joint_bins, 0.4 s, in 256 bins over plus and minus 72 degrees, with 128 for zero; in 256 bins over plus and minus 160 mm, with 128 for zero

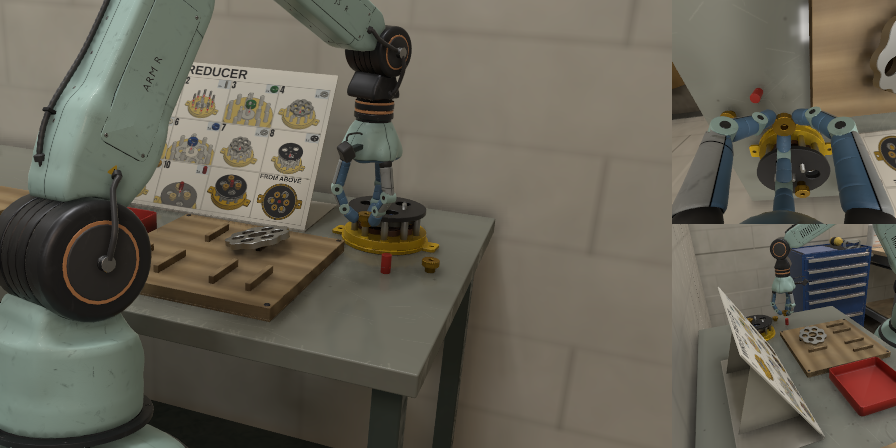R joints 42 16 95 9 61 -78, 362 -320 85, 0 0 -100, 84 54 0, 22, tips 0 -19 146, 17 9 146, -16 9 146. Torso joints 154. Base. Camera -703 -244 409, 95 -3 -31, -1 -100 6

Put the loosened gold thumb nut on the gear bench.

132 123 146 130 116 196 13 128 128 128 128 128 128 128 128 128 128 128 128 128
